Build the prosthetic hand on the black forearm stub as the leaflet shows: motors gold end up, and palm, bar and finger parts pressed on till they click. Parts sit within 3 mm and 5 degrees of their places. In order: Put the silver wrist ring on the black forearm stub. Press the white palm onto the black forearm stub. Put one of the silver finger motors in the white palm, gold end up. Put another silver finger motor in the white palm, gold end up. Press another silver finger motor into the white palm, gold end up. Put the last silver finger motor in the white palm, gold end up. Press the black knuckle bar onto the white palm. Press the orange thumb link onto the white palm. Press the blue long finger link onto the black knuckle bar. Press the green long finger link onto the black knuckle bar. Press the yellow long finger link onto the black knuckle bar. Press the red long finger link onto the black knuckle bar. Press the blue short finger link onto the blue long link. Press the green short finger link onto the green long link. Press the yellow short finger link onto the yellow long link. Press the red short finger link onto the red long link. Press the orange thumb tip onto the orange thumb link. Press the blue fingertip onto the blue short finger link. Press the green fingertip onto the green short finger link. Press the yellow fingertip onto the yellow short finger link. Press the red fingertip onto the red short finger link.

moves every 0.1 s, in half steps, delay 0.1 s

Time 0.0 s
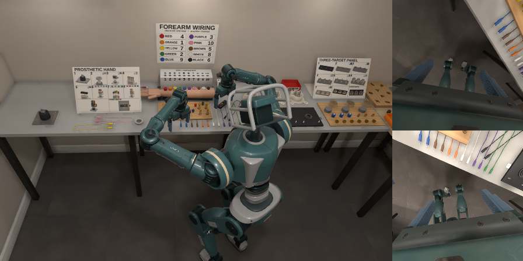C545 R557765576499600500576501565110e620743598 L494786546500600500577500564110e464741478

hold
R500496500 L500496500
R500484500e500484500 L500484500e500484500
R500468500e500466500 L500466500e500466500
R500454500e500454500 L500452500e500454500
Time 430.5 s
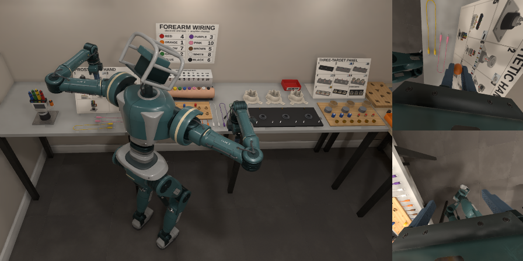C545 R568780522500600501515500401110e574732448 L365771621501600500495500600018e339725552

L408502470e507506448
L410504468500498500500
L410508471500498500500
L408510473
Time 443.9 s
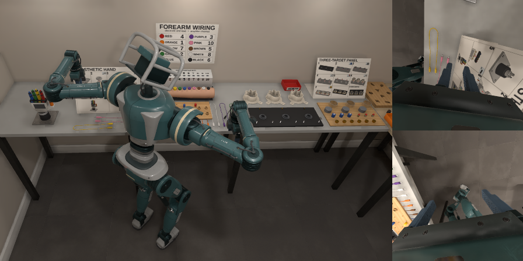C545 R568780522500600501515500401110e574732448 L343779614500600500492500600027e341728538

L590500535e491502548
L590502535
L590502535
L589500533
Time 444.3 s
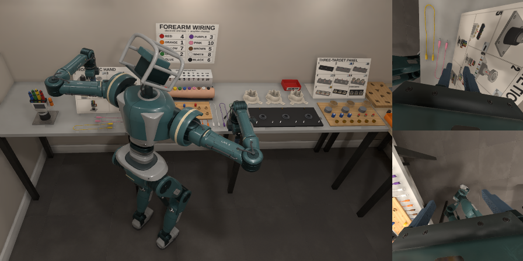C545 R568780522500600500515500401110e574733448 L363779621500600500492500600027e340728549

L589502527e498504569
L592504525
L593506523501508499500
L596506518500516500500
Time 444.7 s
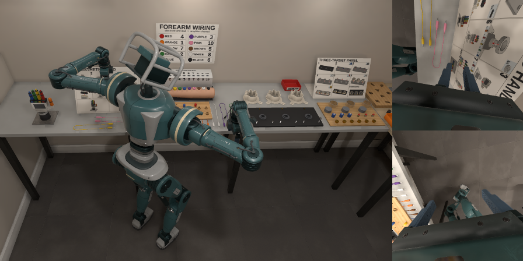C545 R568780522500600501515500401110e574732448 L382779627500600500492500600027e339727564

L595506513500520500500
L593506512500522500500
L593506509501522499500
L593508506500522497500
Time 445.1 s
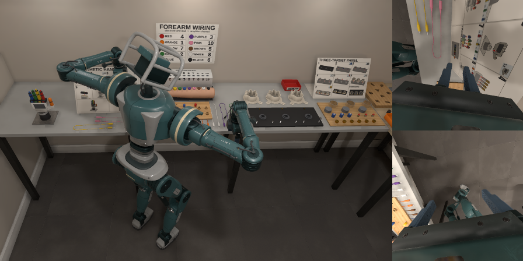C545 R568780522500600500515500401110e574732448 L403781630500600500508500600027e343728582

L595510508499520499500
L596510509500520500500
L596508512500520500500
L596506509501522499500
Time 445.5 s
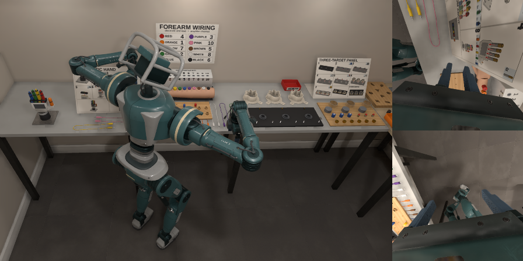C545 R568780522500600500515500401110e574732448 L423783631500600499523501597027e352731601

L595506508501522499500
L595506505501520499500
L595508505500520500500e582512566
L596510506500522500500
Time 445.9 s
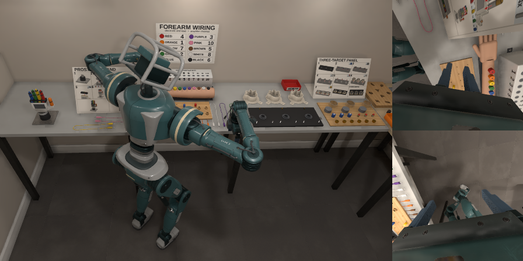C545 R568780522500600500515500401110e574732448 L444784633500600500537500593027e368735618

L595514508501524499500
L592520508501524499500
L590528509500516500500
L589534510500508500500
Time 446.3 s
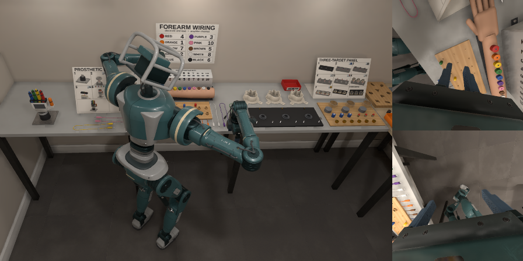C545 R568780522500600500515500401110e574732448 L464787634500600500553500585027e387738629

L586540513
L582546517
L579554517
L578556516
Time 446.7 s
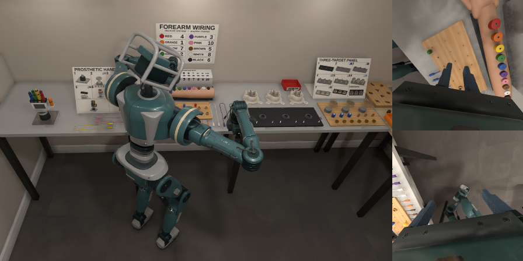C545 R568780522500600500515500401110e574732448 L482797637500600499554501584027e405743634

L578558516e574520500
L572558516
L555562513
L534564506
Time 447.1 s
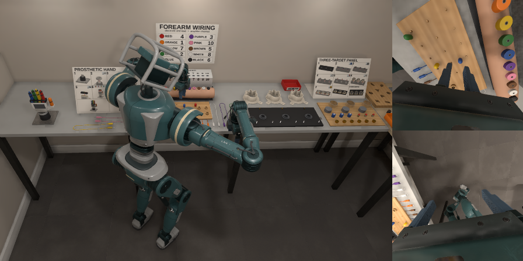C545 R568780522500600500515500401110e574733448 L498809640500600500554501584027e422748634

L513556504
L503542503
L499524501
hold
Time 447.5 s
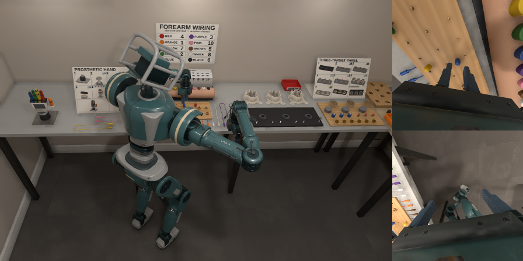C545 R568780522500600500515500401110e574733448 L501820641500600500554500584027e427753632

hold
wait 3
L500502500
L500506500
L500508500
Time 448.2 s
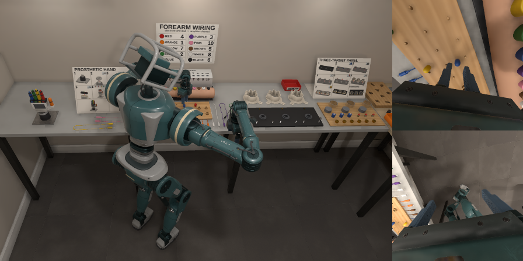C545 R568780522500600500515500401110e574733448 L501820641500600500554500584027e427754632

L500508500
L497508500
L497510500
L499512501
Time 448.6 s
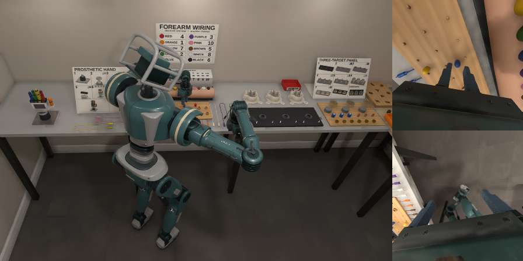C545 R568780522500600500515500401110e574733448 L501822641500600500554500584027e427754632

L500512500
L500510500
L500510500
L500510500
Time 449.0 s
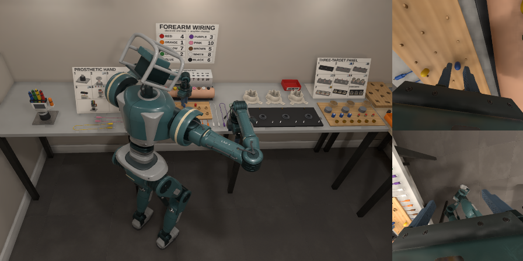C545 R568780522500600500515500401110e574733448 L500824641500600500554500584027e427755631

L500510500
L500510500
L500510500
L500510500
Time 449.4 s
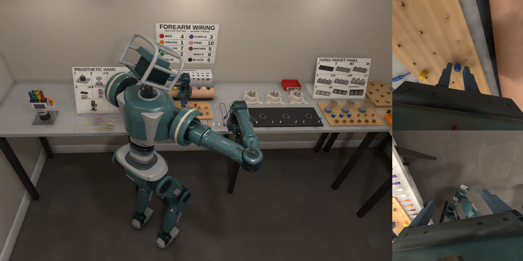C545 R568780522500600500515500401110e574733448 L500826641500600500554500584027e427756631

L500508500
L500506500
hold
hold
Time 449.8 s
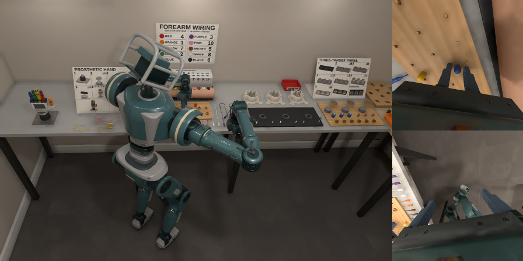C545 R568780522500600500515500401110e574733448 L500828641500600500554500584027e428757631

hold
L500500500500500500473
hold
hold
hold
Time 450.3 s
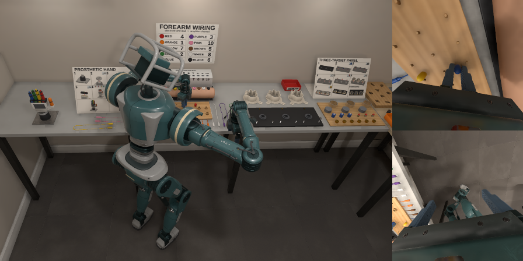C545 R568780522500600500515500401110e574733448 L500828641500600500554500584016e428757631

hold
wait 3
L500496500
L500492500
L500486500
